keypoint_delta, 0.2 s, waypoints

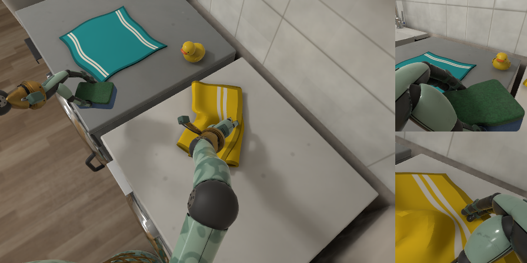R 92 687 346, -15 90 40, 88 -6 47, 81, tips 14 -7 102, 18 89 104, 3 90 105. L -244 579 387, 74 67 3, 0 4 -100, 49, tips 13 -6 104, 18 -68 106, 4 -69 105. Camera 710, 5 90 44, 100 -6 0

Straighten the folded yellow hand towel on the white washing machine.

R501502500499500500499501500t499501500i500500500m499501500 L500500500501500515501501486t501496500i500502500m500503499
